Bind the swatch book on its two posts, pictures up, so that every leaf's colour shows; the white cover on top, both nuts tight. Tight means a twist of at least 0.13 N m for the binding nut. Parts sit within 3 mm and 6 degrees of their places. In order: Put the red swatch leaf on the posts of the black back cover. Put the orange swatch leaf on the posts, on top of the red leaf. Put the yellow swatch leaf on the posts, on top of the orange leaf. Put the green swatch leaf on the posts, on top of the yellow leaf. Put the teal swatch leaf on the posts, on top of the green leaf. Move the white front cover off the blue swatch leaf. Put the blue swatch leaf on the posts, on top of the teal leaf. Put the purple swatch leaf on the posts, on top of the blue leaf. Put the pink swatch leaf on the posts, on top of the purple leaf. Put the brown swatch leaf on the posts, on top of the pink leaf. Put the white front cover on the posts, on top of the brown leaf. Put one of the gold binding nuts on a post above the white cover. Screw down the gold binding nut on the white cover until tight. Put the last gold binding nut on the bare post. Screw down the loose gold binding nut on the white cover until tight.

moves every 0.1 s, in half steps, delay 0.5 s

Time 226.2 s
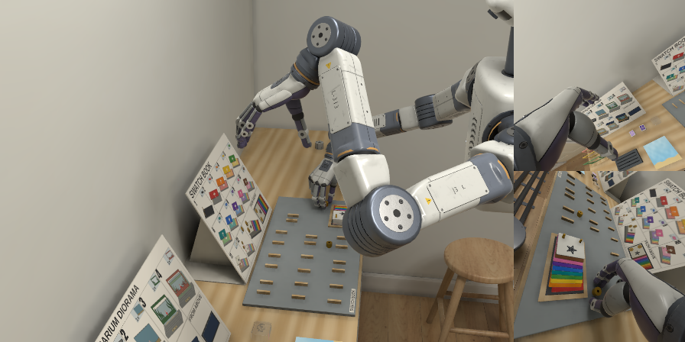C525 R551747714500600500434500425023t515527624i523566626m506566625r490540566l478539559e625664696 L503616531500600500598500480096t515512623i521394624m504394625r487393622l472396602e542626469

R500496500t500502499i500498499m500499499
R500488500t501506498i499497498m500498498
R500478500t501511497i499496498m500496498r500500497l501500497
R502470500t501513496i499494498m500495498
R502468500
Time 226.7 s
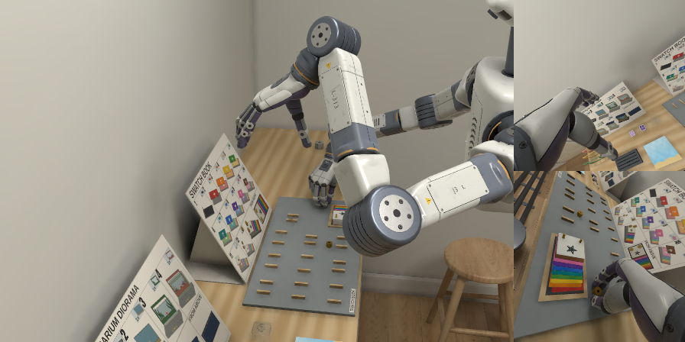C525 R551747714500600500434500425012t515532625i524558626m506560626r490540566l478539559e625664696 L503616531500600500598500480096t515512623i521394624m504394625r487393622l472396602e542626469

R502470500m500493497r500500497l501501498
R500478498l501501498
R500486498t501509497m500494497r500500497l501500498
R498492500t500507498i499495499m500495498r500501497l500500498
Rl500500498
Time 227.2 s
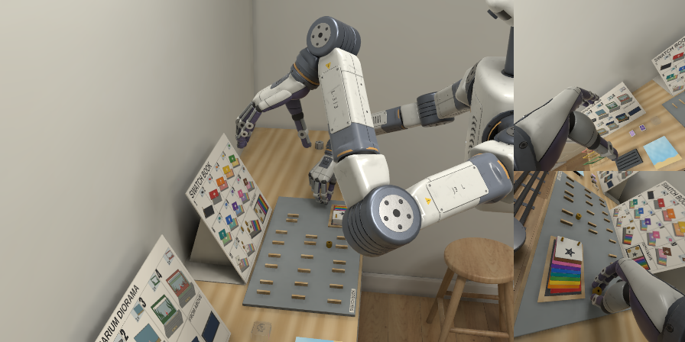C525 R551742714500600501434501425009t515534624i524557625m506559625r490540563l479539557e628661698 L503616531500600500598500480096t515512623i521394624m504394625r487393622l472396602e542626469

Rr500501498l500500498
Rr500501498l500501498
hold
hold
R502490498500498500500t500507498i499497498m500496498r500501500e503488506
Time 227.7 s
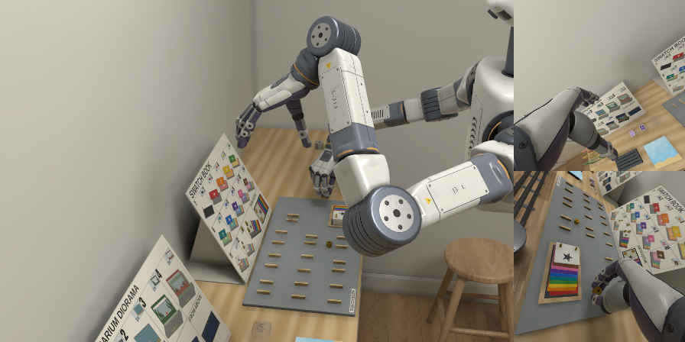C525 R551738714500600501434500425009t515533624i524557626m506559625r490540559l479540554e630659699 L503616531500600500598500480096t515512623i521394624m504394625r487393622l472396602e542626469

R503480494500492500500e505484509
R505476486500474500500t500506499i499497499l500500501e495488506
R510480477500454500500m499497499r500500501e480496502
R513488465500434500500
R516498459500422500500l501500501
R518502457498416500500t501507498m500496499
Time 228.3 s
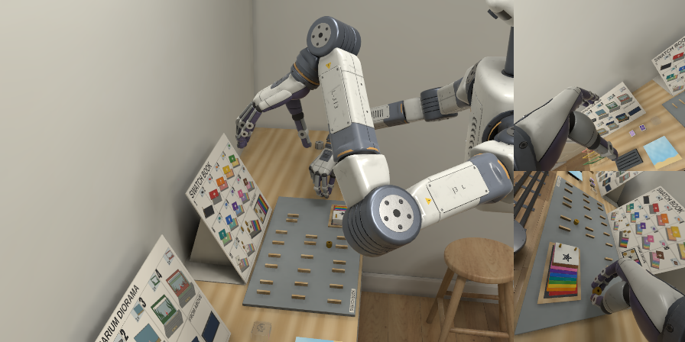C525 R551737714500600500434500424010t515533624i524557625m507559625r490542557l478541552e630658700 L503616531500600500598500480096t515512623i521394624m504394625r487393622l472396602e542626469

R518502457498414498500t501508497i499496498l501500500
R520500456500412498500l500500499
R520500456500414498500m500496498r500501499
R520498456500414500500t500507498i499496499
R518500456500414500500e476498494
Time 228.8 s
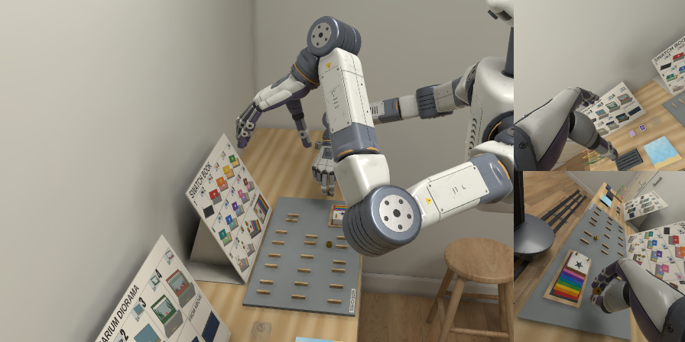C525 R554734707499600501477500403010t515533625i524557626m506559625r490542558l478541553e623658698 L503616531500600500598500480096t515512623i521394624m504394625r487393622l472396602e542626469

R518500456500414498500e478496496
R518500456500414498500
R518500459500422498500
R515498463500430498500
R513502471500444498500
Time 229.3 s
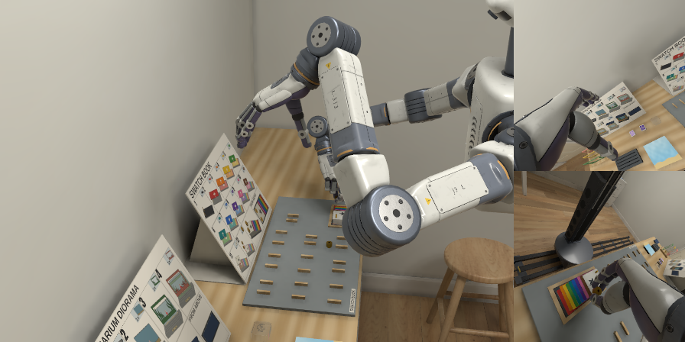C525 R559733697499600500548501412009t516533624i524557625m506559625r490543557l478541552e616659696 L503616531500600500598500480096t515512623i521394624m504394625r487393622l472396602e542626469

R510506479498458500500
R507510487498472500500
R505512490500482500500t499506499m500497499
R503512494500490498500t499505499i499497499r500499501l500500501
R502510496
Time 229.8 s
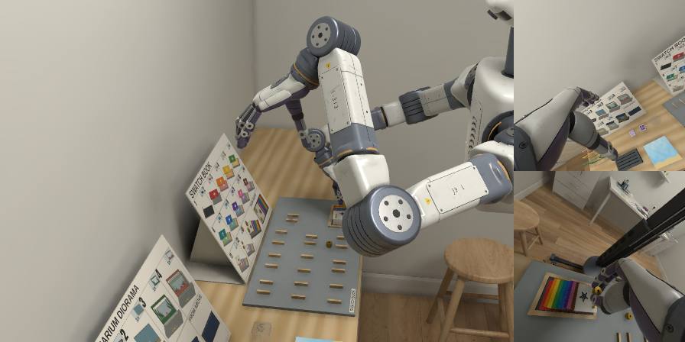C525 R563733687500600500592500461009t516533624i524557626m506559625r490543557l478541552e614659695 L503616531500600500598500480096t515512623i521394624m504394625r487393622l472396602e542626469

Rr500499502
R500502500l501499501
R500500500500500502500
hold
R500500500
